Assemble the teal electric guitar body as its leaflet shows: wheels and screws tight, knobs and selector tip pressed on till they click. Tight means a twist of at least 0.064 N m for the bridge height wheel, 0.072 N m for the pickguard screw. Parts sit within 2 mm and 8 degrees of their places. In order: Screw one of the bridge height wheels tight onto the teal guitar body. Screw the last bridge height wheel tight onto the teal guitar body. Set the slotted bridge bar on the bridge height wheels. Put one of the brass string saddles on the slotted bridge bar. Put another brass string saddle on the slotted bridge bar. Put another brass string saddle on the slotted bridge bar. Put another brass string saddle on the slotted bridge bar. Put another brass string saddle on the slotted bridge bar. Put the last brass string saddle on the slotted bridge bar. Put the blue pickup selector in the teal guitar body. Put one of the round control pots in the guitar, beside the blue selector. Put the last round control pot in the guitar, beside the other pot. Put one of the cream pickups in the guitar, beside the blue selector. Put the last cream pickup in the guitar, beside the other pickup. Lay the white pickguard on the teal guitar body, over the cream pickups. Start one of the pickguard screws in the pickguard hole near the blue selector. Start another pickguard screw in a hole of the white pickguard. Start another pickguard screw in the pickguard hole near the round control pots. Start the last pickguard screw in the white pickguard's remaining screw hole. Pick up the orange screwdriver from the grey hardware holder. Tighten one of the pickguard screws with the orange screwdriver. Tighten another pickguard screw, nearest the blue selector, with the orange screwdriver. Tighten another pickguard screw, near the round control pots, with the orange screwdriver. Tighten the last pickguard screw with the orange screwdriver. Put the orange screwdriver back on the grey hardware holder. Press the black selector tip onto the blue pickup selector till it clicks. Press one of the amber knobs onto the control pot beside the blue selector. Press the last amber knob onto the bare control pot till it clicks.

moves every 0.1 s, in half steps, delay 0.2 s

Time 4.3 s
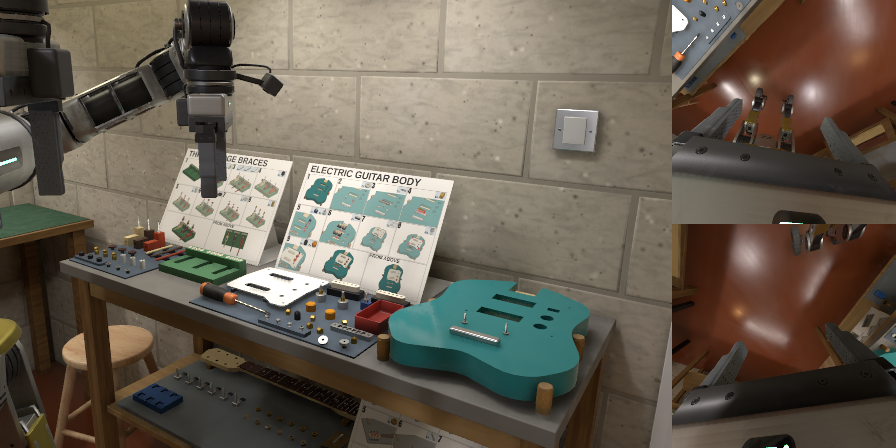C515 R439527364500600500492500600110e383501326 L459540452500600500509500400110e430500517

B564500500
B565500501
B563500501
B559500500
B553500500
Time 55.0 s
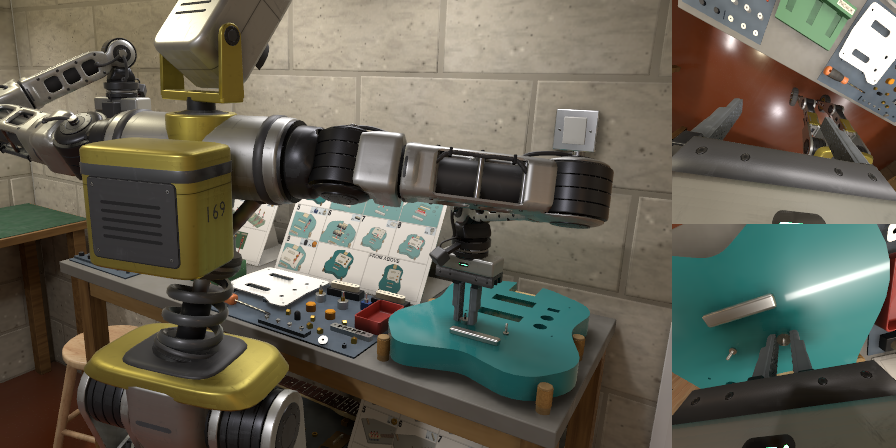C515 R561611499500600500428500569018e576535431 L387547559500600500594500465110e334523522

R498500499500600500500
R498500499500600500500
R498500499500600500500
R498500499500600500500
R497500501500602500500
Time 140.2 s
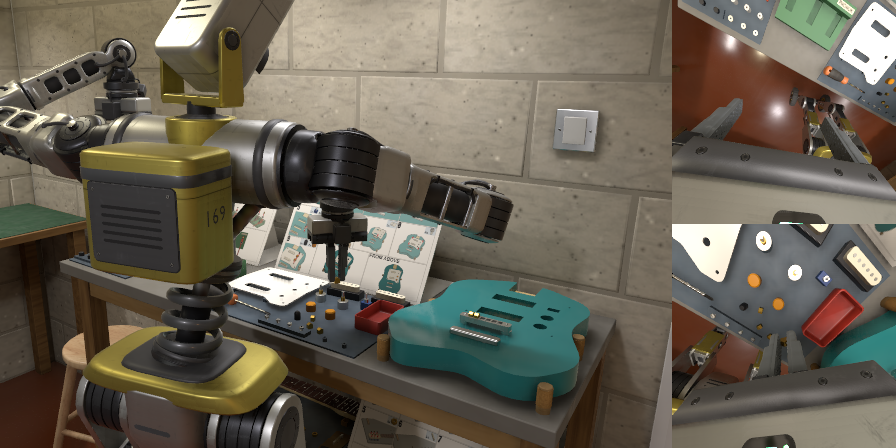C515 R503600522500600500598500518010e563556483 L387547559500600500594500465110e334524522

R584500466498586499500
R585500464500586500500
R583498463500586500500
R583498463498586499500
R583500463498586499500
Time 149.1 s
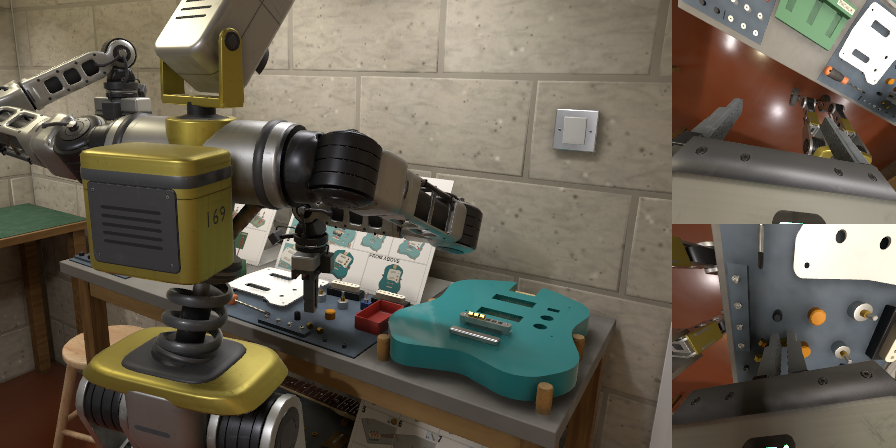C515 R488616527500600501526499597010e552563494 L387547559500600500594500465110e334524522

R543460482500558500500
R559484476500576500500
R569494470499584502500
R573498470500588500500
R573500470498590499500
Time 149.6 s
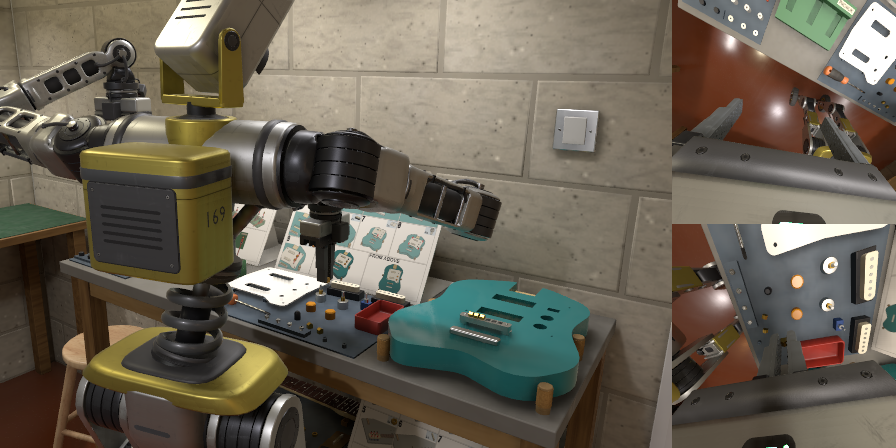C515 R497601523500600500560500580010e559557489 L387547559500600500594500465110e334524522

R573500470498590499500
R573500470500588500500
R573500470500588500500
R573500470498590499500
R573500470498590499500e522464422
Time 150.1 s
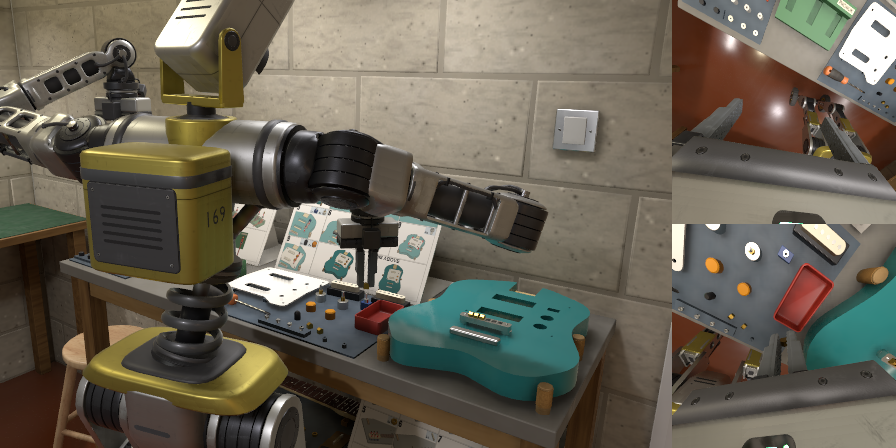C515 R517600515500600500600500508010e571555467 L387547559500600500594500465110e334524522

R575500471500588500500
R573500470501588498500
R574500468499588497500
R573498470500588500500
R573500470500588500500
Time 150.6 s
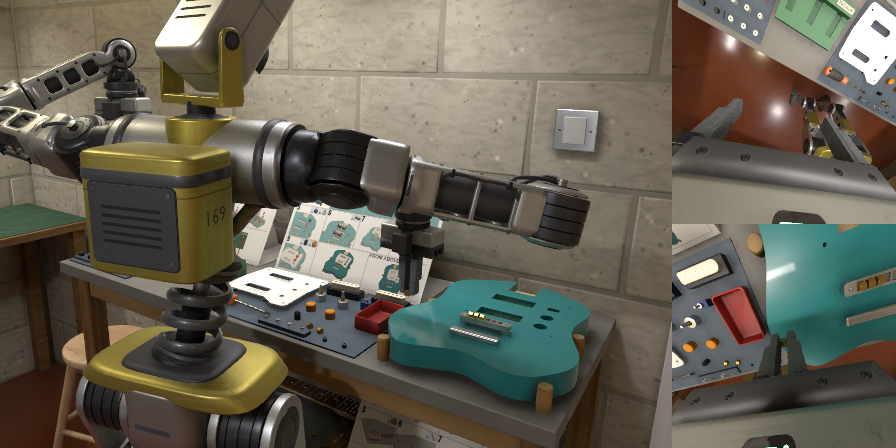C515 R537600506500600500572500430010e576546445 L387547559500600500594500465110e334524522

R575500471500588500500
R573500470500590500500
R573498470500590500500
R571500471498584499500
R557512476500568500500
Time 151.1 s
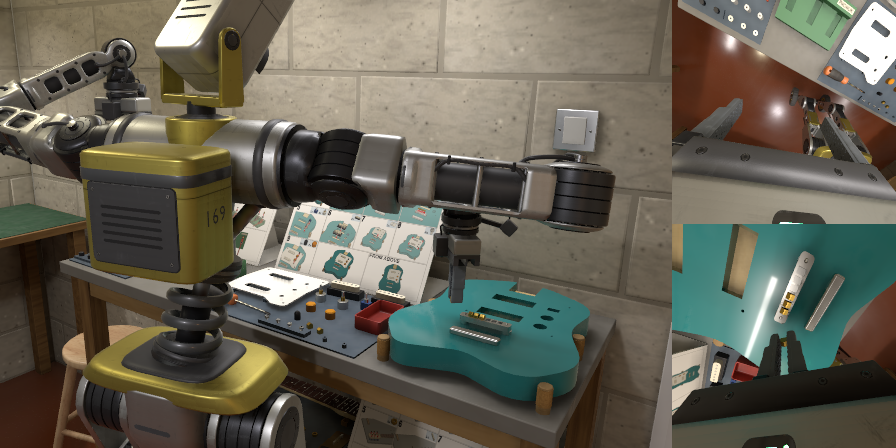C515 R557600498500600500495500400010e575535428 L387547559500600500594500465110e334524522

R541524483500548500500
R521518492500524500500
hold
hold
R498500499500500500500
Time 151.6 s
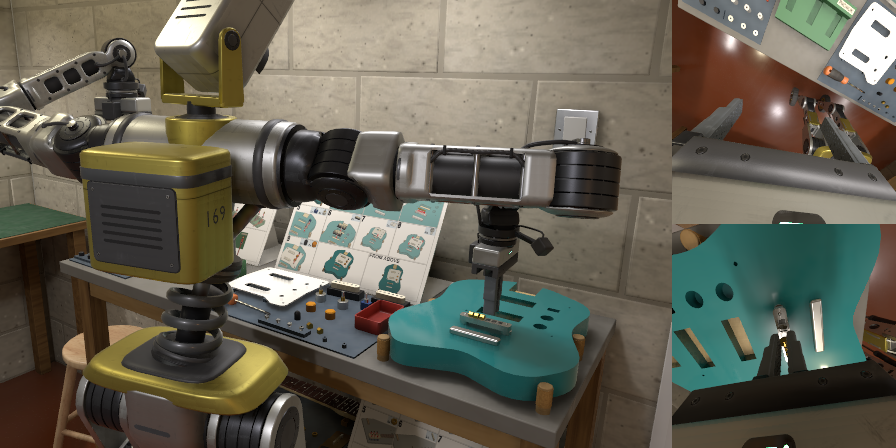C515 R571603492500600500444500417010e573530422 L387547559500600500594500465110e334524522

hold
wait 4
R499506502512500503500
R499512502521502507500
R500510500519502506500
R500508500514500504500
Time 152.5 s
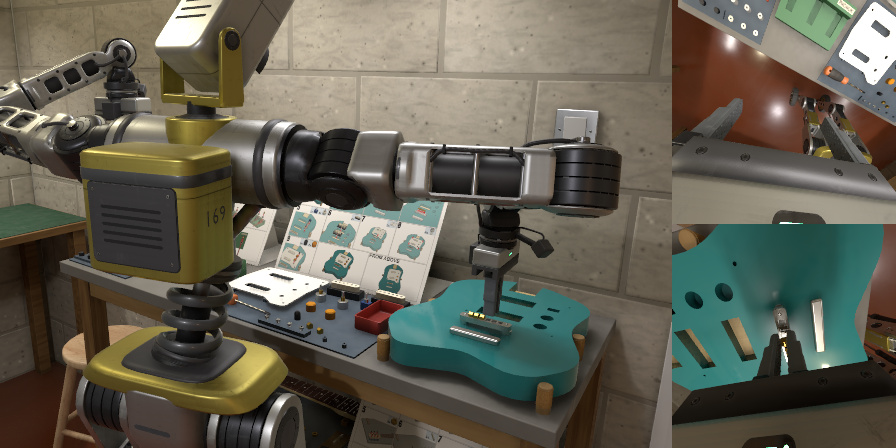C515 R571604492499600503443502418010e573529421 L387547559500600500594500465110e334524522

R500506500
R500504500502500501500
R501502498
R500502496497500501500
R501504498485500495500
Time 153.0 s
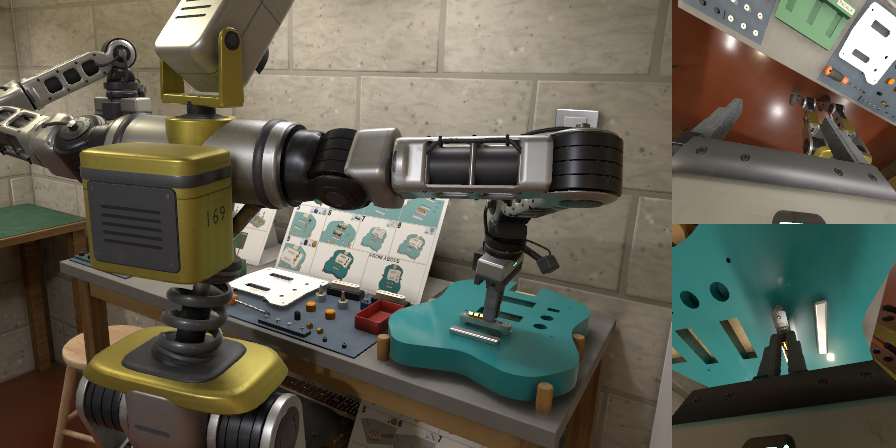C515 R570606492495599514443509419010e571525418 L387547559500600500594500465110e334524522

R499506502474500490500
R499504502480500491500
hold
hold
R500500500500500500515
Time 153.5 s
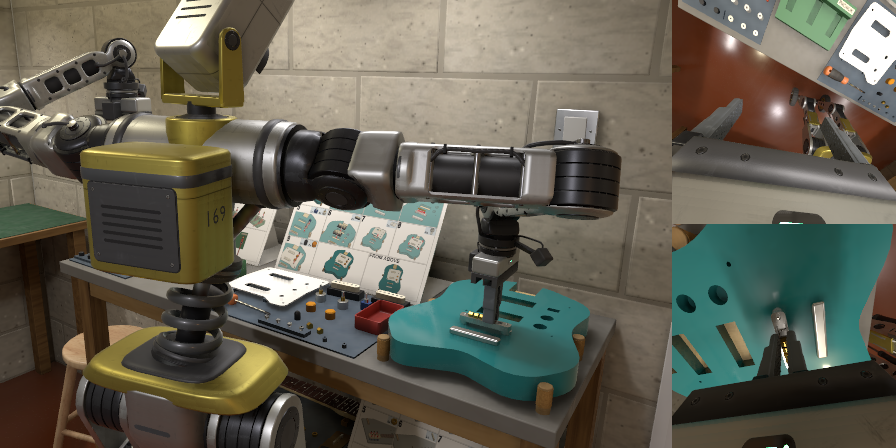C515 R571607492500600500443501418010e573531423 L387547559500600500594500465110e334524522

R499500502500500500507
R499496502
R490480502499492502500
R477464507499478502500
R448472518500450500500
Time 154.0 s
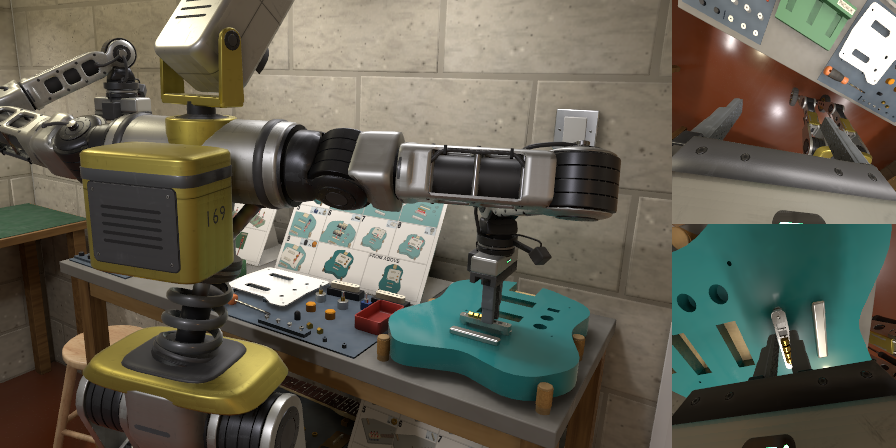C515 R570607492501600500443501418017e573531423 L387547559500600500594500465110e334524522

R420490527500426500500
R407500530500414500500
R405502529500412500500
R404500531500412500500e509546568
R404500531500414500500
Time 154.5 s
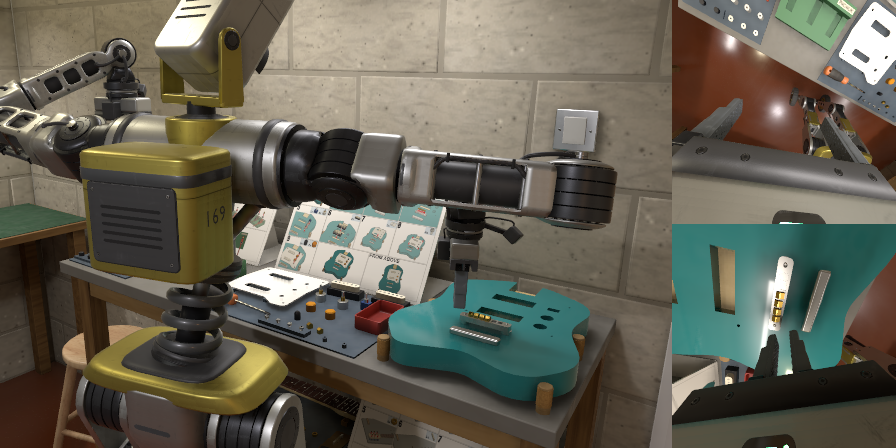C515 R554602497500600500491500400017e575536429 L387547559500600500594500465110e334524522

R406500532500414500500
R407500530500412500500
R405500529500412500500
R405500529499414502500
R404500531499414502500
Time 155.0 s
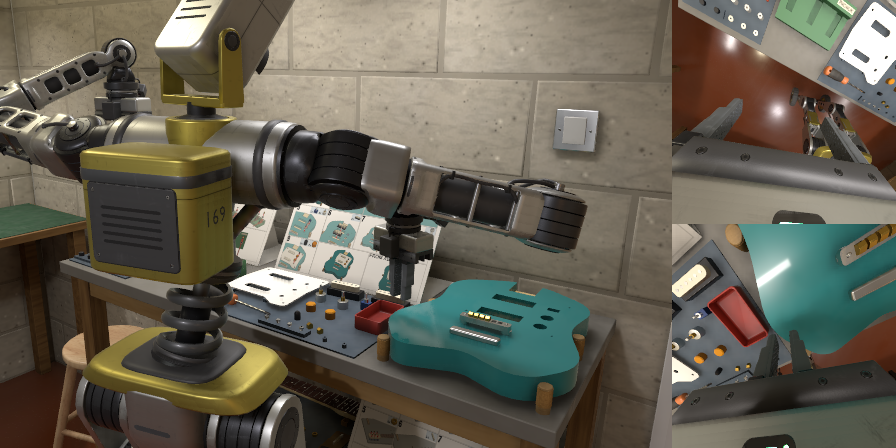C515 R528602506500600500569500427017e575550451 L387547559500600500594500465110e334524522

R406500532500412500500
R405500529500412500500
R408502528502414501500
R418514526501422503500
R433530522499434502500
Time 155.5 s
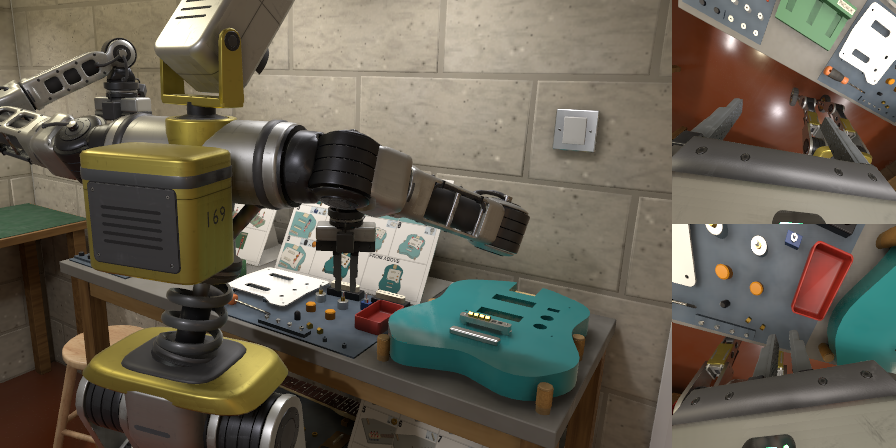C515 R502602514501600500600499502017e564560480 L387547559500600500594500465110e334524522

R458548514500460500500
R482556505
R496538500
hold
hold
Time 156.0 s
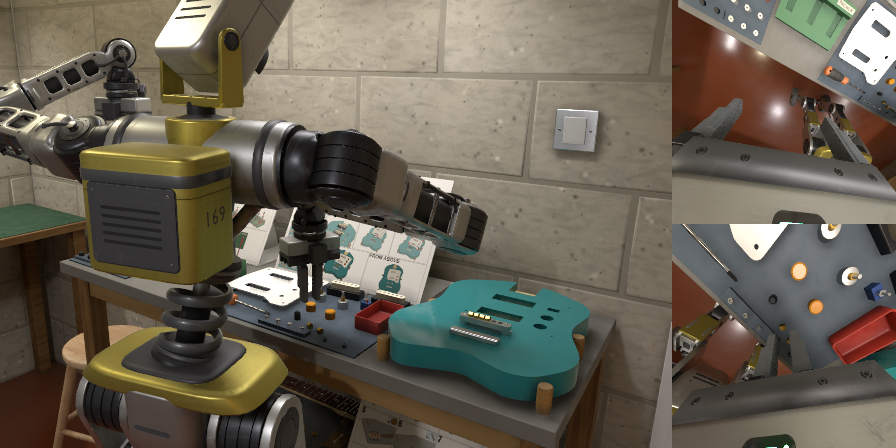C515 R487611519501600500587500549017e553564491 L387547559500600500594500465110e334524522

hold
hold
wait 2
R498512499500510500503
R498526499500520500500
R498534499500518500495
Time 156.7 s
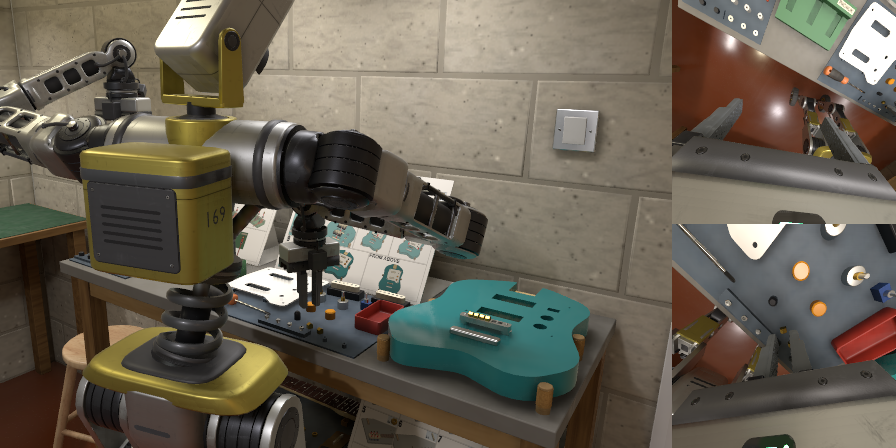C515 R487613519500600500588500547018e553565491 L387547559500600500594500465110e334524522

R498536499500510500500
R498534499
R500526500
R500514500
hold
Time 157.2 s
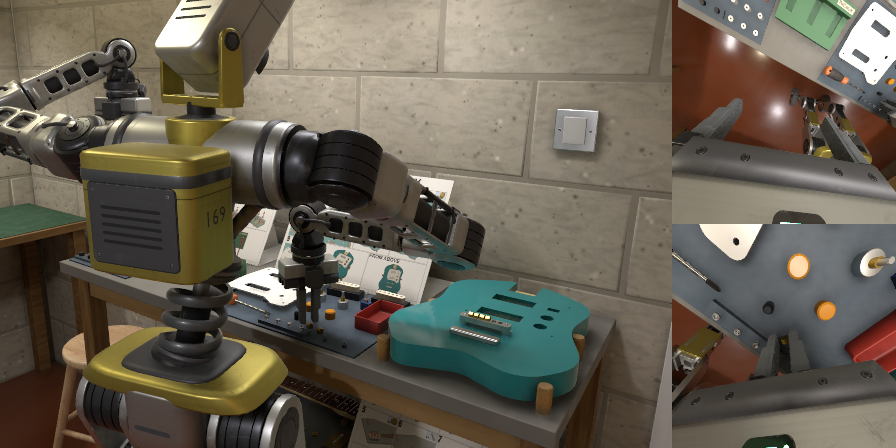C515 R487622519500600500593500538015e552569488 L387547559500600500594500465110e334524522

hold
R500500500500500500485
hold
hold
hold
hold
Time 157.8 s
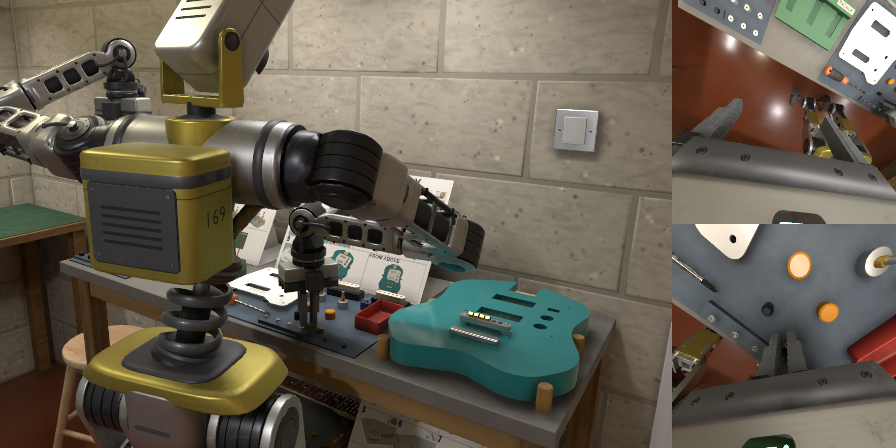C515 R487623519500600500593500538010e552570488 L387547559500600500594500465110e334524522

hold
R500472500
R502440501
R504418500
R510412498500504500500e516444523
R531428490500526500500e534438502
R555452481500550500500e545458468
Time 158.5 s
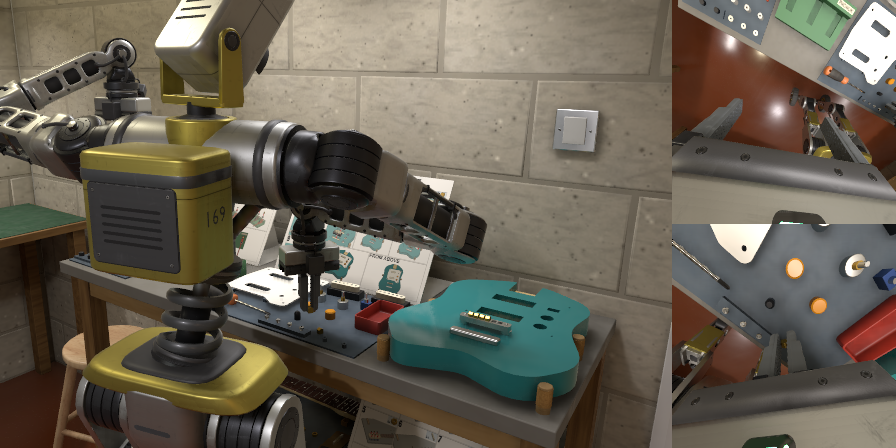C515 R487612519500600500593500538010e553566490 L387547559500600500594500465110e334524522

R575476475499568502500
R590494471497578501500
R596502469498582499500
R596500467499582497500
R596498467500582500500
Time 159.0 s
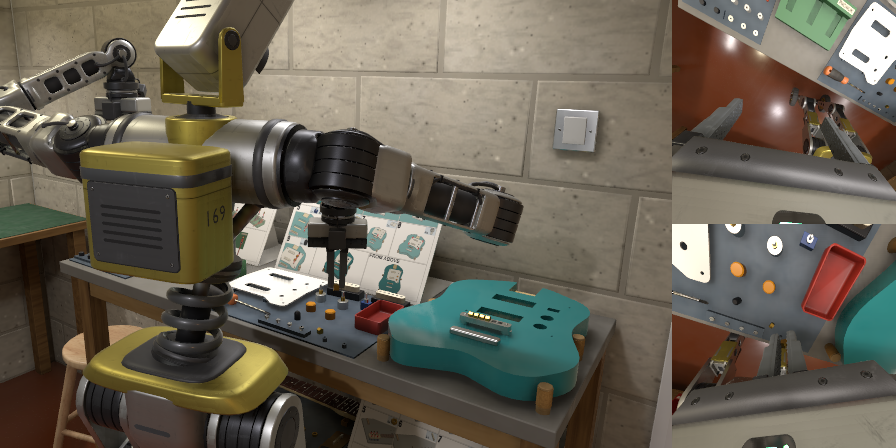C515 R503600514499600500599501489010e566556478 L387547559500600500594500465110e334524522

R596500469500582500500
R596500469498582499500
R597500470498582499500
R597500470501580498500
R596498469501580498500
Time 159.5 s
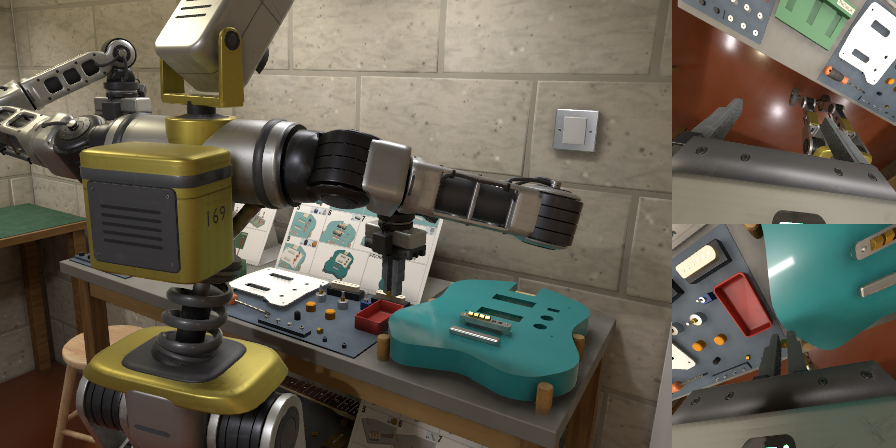C515 R530600505500600500562500422010e576547449 L387547559500600500594500465110e334524522

R596498469500582500500
R596500469500582500500
R596500467498580499500
R593502470498578499500
R573512476501562498500
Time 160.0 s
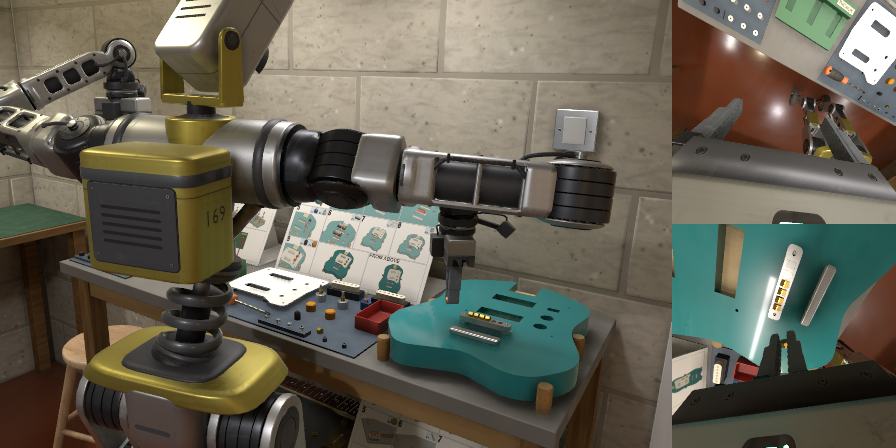C515 R556600496500600500489500401010e575534427 L387547559500600500594500465110e334524522

R548522482501540498500
R524518491500520500500
hold
hold
hold
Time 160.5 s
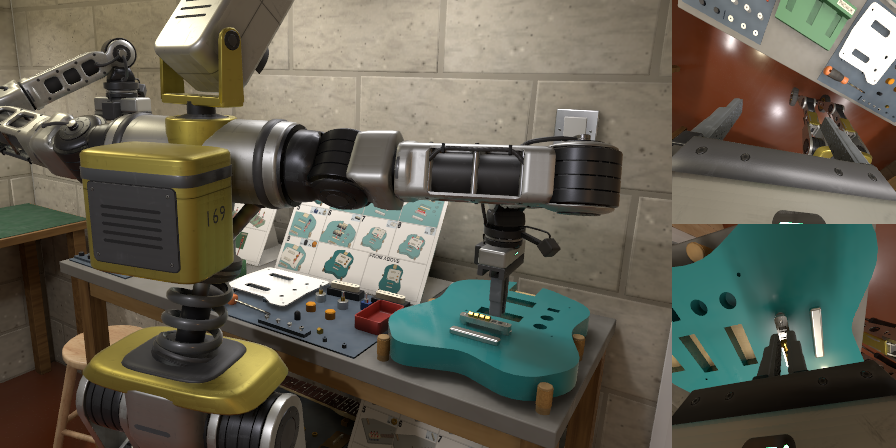C515 R573603490500600500443500418010e573529421 L387547559500600500594500465110e334524522

hold
hold
hold
hold
R502500501
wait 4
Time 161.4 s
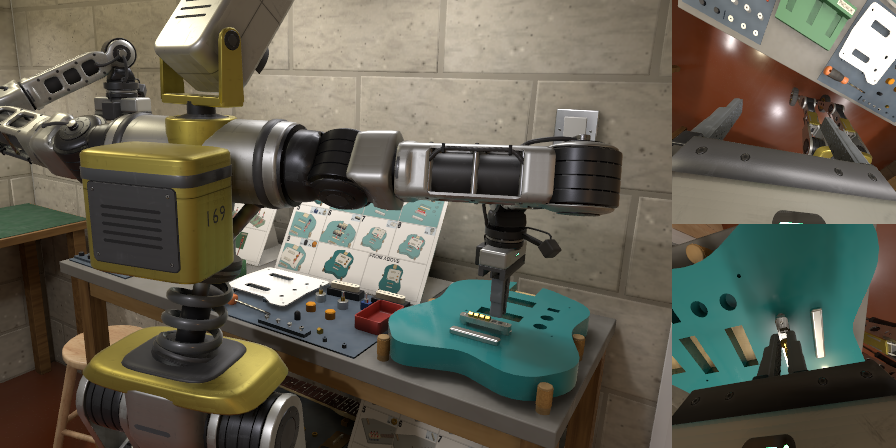C515 R573603490500600500443500418010e573529421 L387547559500600500594500465110e334524522

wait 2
R500506500511502505500
R500512500523502508500
R501512498521502507500
R501508498512500503500
R502506501505500502500
R500504500
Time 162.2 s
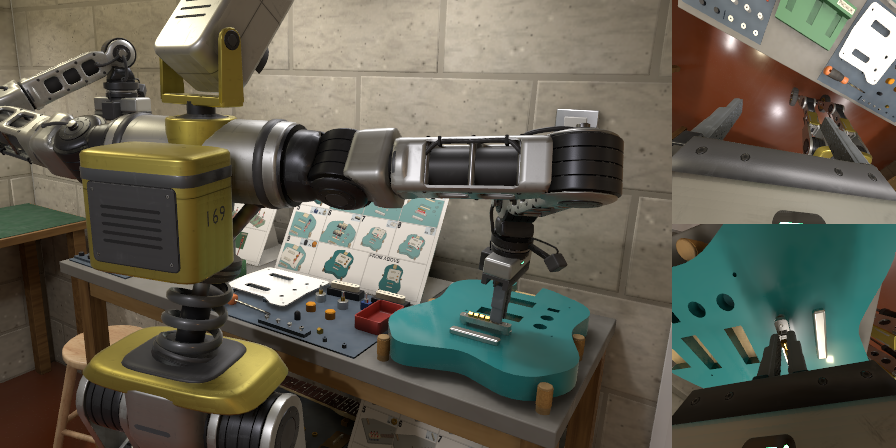C515 R573606490496599512442508419010e571525417 L387547559500600500594500465110e334524522

R501502498
R500502496496500498500
R501504498485500493500
R499504502474500490500
R499504502479500493500
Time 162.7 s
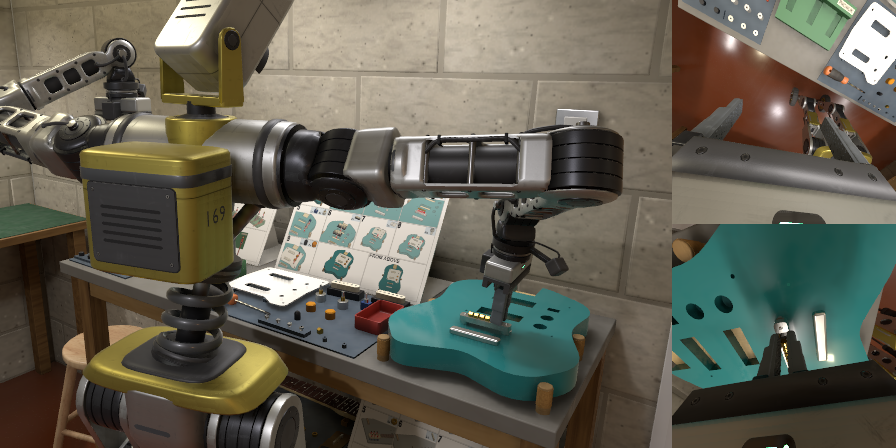C515 R573606490496599512442507419010e570525416 L387547559500600500594500465110e334524522

hold
R500500500
hold
R500500500500500500514
R500500500500500500507
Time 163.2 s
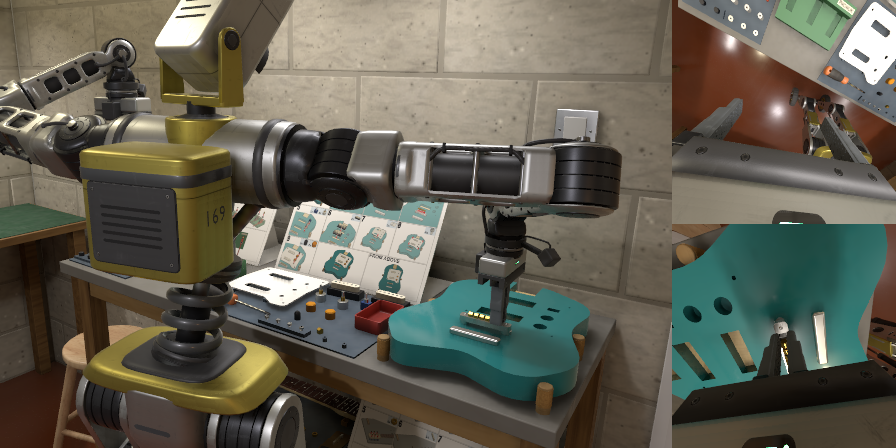C515 R573607490500600500442500418010e573530421 L387547559500600500594500465110e334524522

hold
hold
R499496502500498500500
R495480502500492500500
R488466503500480500500
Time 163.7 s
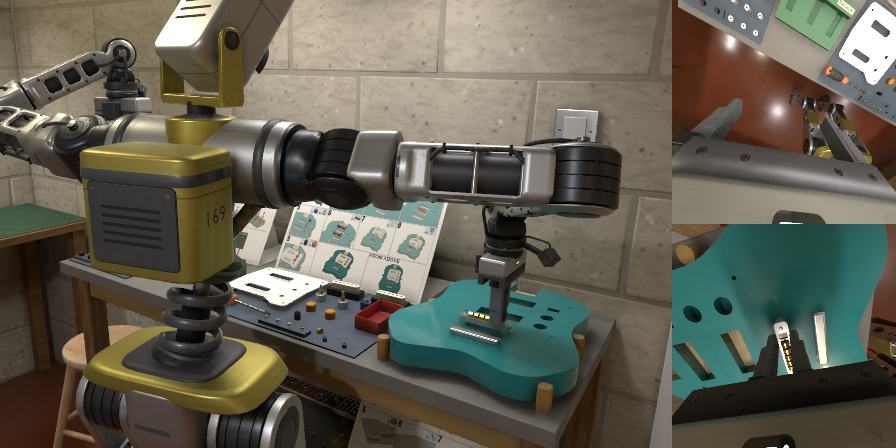C515 R573607490500600500442500418017e573530421 L387547559500600500594500465110e334524522

R478474505500452500500
R468490507500426500500
R463498509500412500500
R459500512500410500500
R459500512500412500500
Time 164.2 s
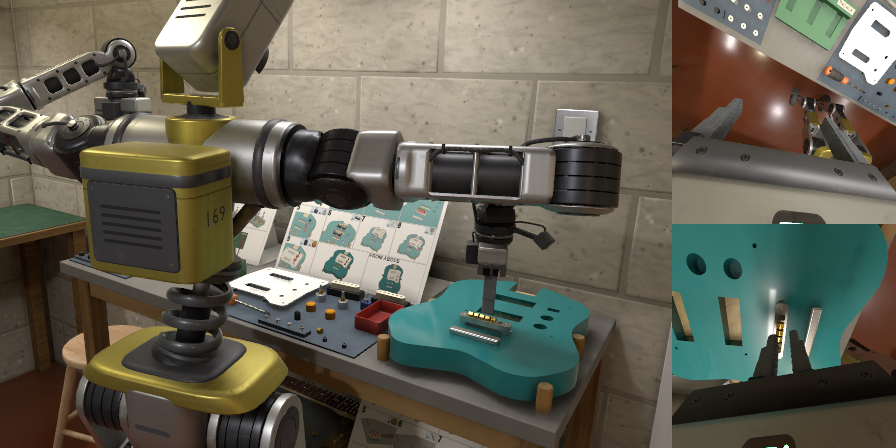C515 R568602491500600500482500402017e573529421 L387547559500600500594500465110e334524522

R460500510500412500500
R458500510500410500500
R458500510500410500500
R460500510499412502500
R460500510500412500500
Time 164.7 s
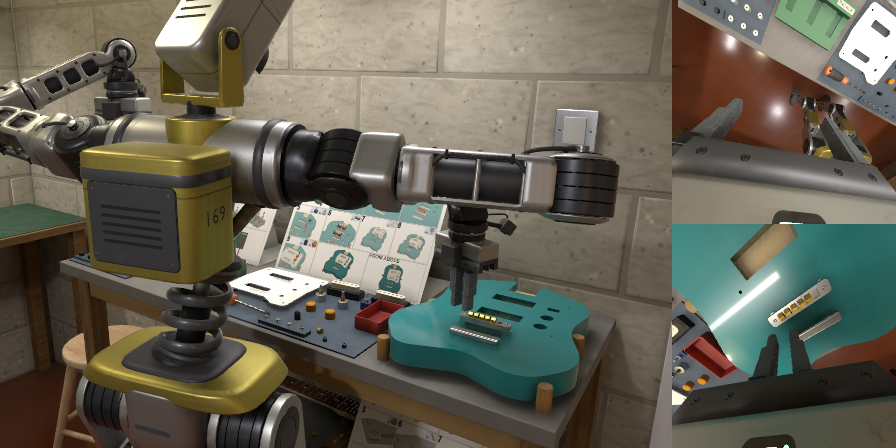C515 R556602494500600500562500422017e574533425 L387547559500600500594500465110e334524522

R460502510500412500500
R459500512500410500504
R460500510500410500500e504516530
R460500510500412500500
R460500510500412500497
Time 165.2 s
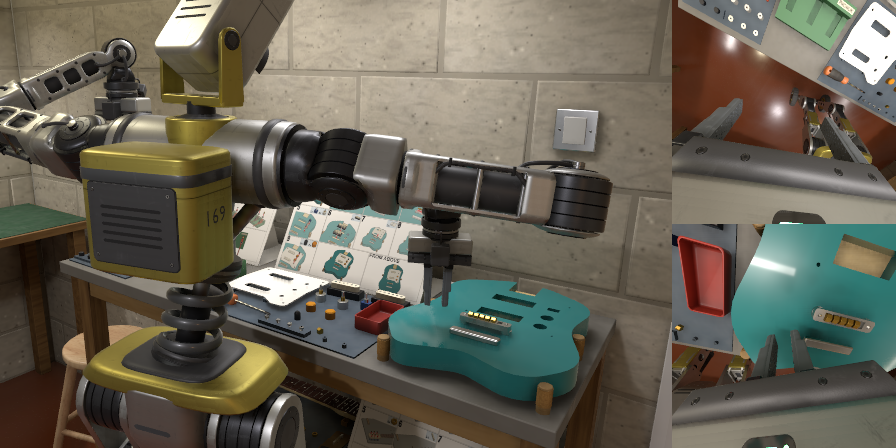C515 R545602498500600500600500495021e575539432 L387547559500600500594500465110e334524522

R458500510500412500500
R459500512500412500500
R459500512499410502500
R460500510499410502500
R460500510500412500500
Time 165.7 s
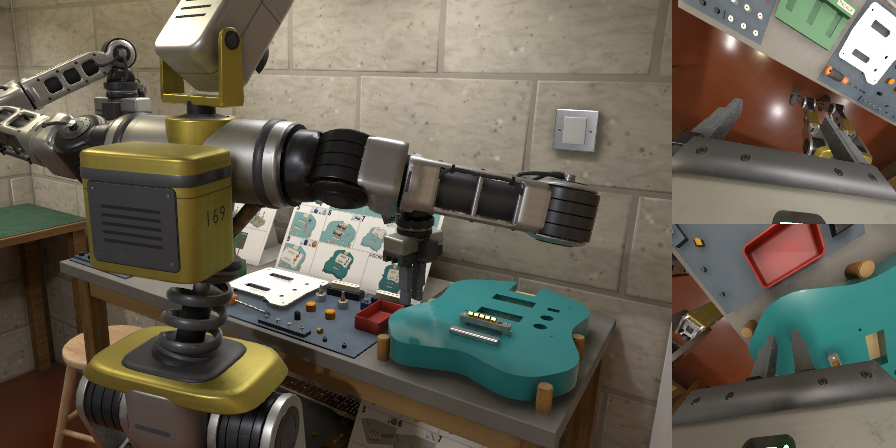C515 R534602501500600500570500571018e576544441 L387547559500600500594500465110e334524522

R460500510500412500500e495514544
R460500510500410500500e495512544
R458500510500410500500e493516545
R458500510500412500500e490516546
R460500510500412500500e490512546
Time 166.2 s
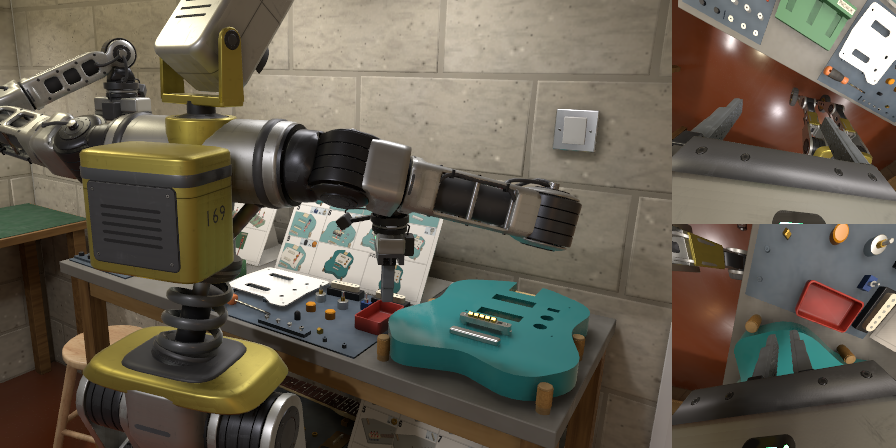C515 R523602503500600500492500600018e575549452 L387547559500600500594500465110e334524522

R460500510500412500500
R459500512500412500500
R459500512499410502504
R460500510499410502500
R460500510500412500500
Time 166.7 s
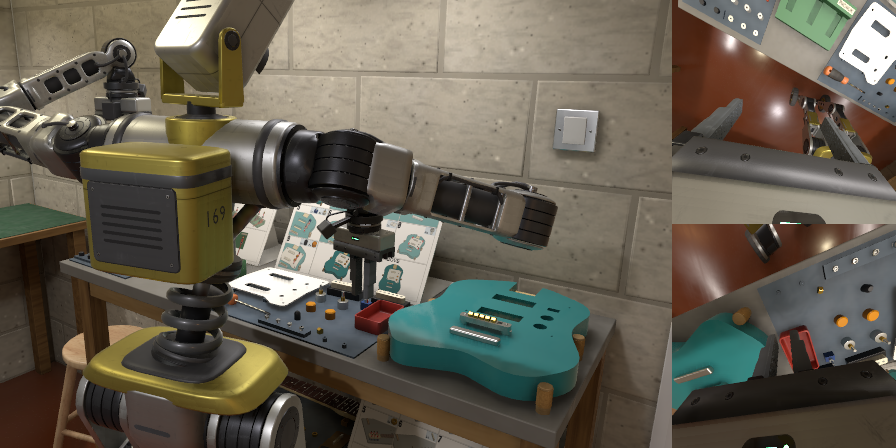C515 R512602506500600500420500561018e572553465 L387547559500600500594500465110e334524522

R460500510500412500497
R460500510500412500500
R463502509500412500500
R465508508500412500500
R470516508500420500500
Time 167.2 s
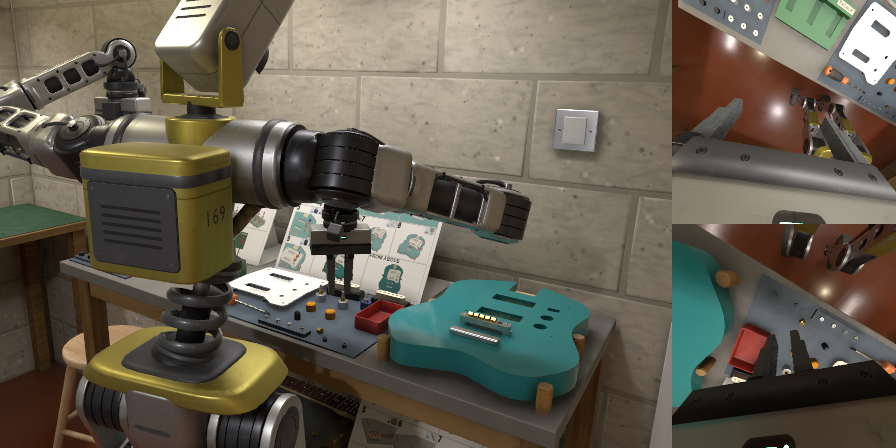C515 R501602509500600500402500481019e566555478 L387547559500600500594500465110e334524522

R473526507500436500500
R480542506500464500500
R488554503499488502500
R496538500
R498512499502500501500
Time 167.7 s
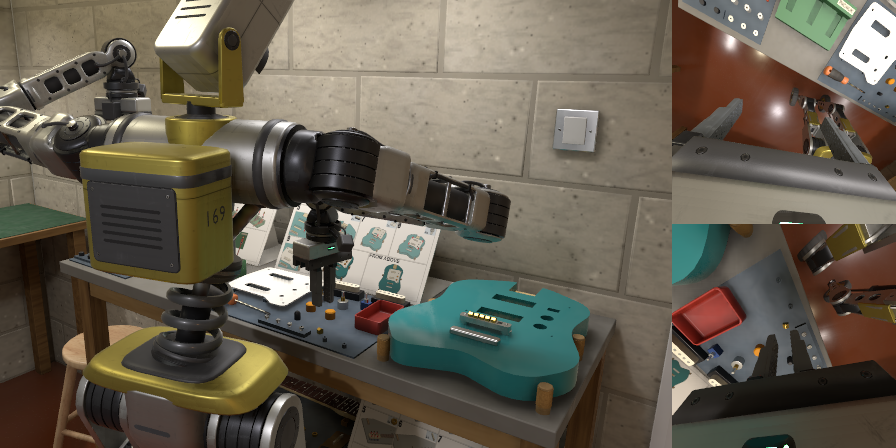C515 R494610511501600499427500431019e561557486 L387547559500600500594500465110e334524522

R500500500
hold
hold
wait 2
R500524500
R501546498500502500500
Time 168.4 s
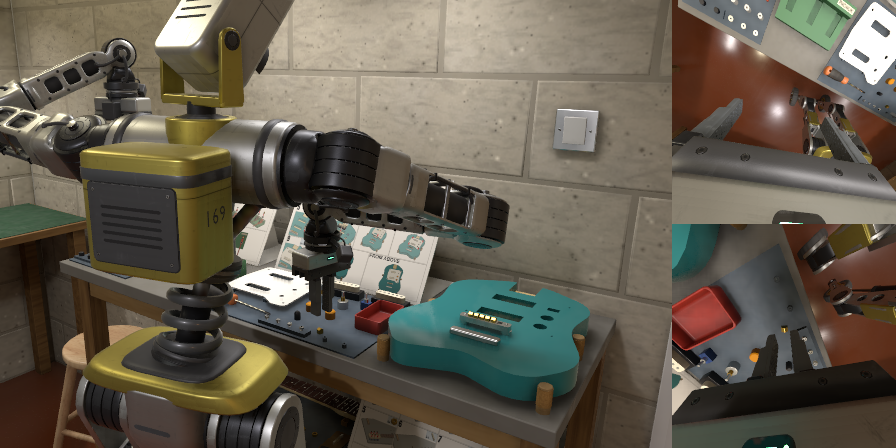C515 R493613511500600500427500431019e561559485 L387547559500600500594500465110e334524522

R501548498
R502538501
R500522500
hold
R500500500
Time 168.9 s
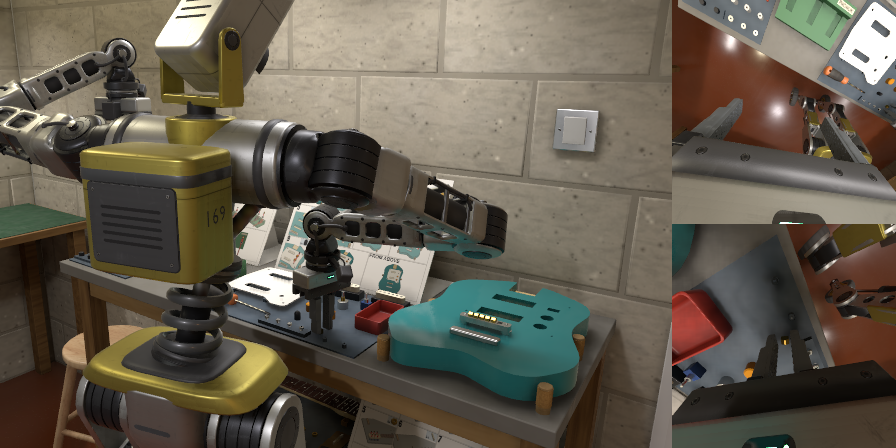C515 R494623511500600500427500432019e560563483 L387547559500600500594500465110e334524522

R500500500500500500481
hold
hold
hold
hold
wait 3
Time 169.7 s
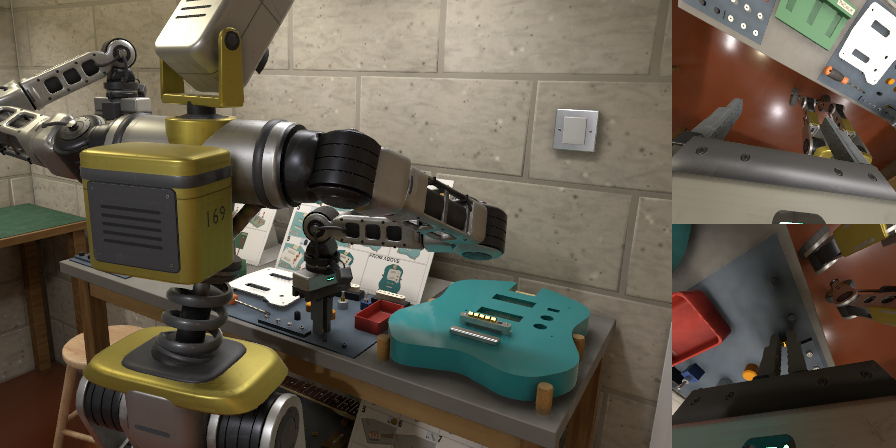C515 R494623511500600500427500432010e560563483 L387547559500600500594500465110e334524522

R500468500
R502436501
R504416500
R508412497498504499500
R515434496498526499500
R525462494500552500500
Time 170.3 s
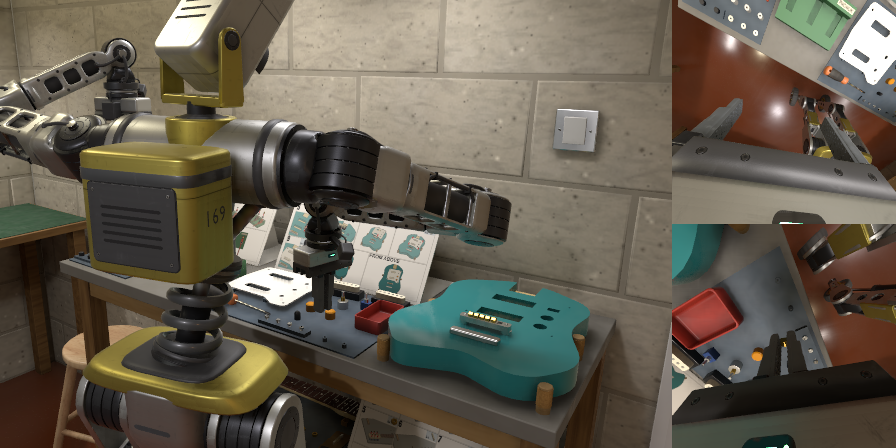C515 R494609511500600500426500432010e561558485 L387547559500600500594500465110e334524522

R530480492500572500500
R533490491500584500500
R537496491500588500500
R540500490500588500500
R540500490500586500500
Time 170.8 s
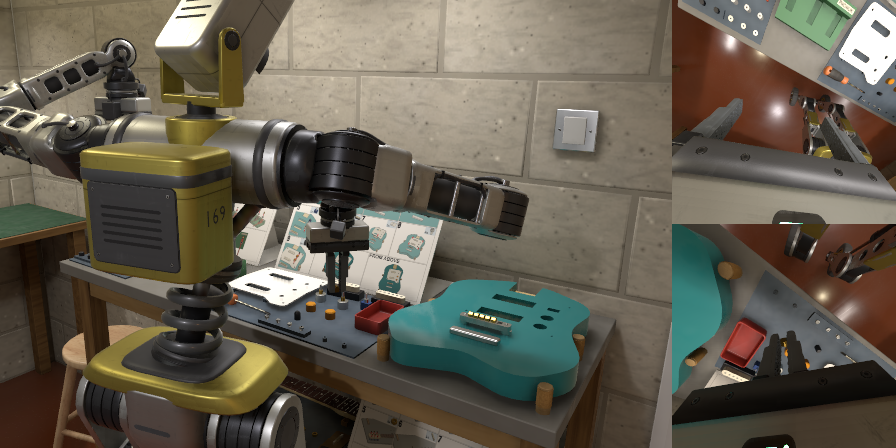C515 R502600509500600500401500485010e566554480 L387547559500600500594500465110e334524522

R540500490500586500500
R541500488500588500500
R541500488500588500500
R540500490500588500500
R540500490500586500500
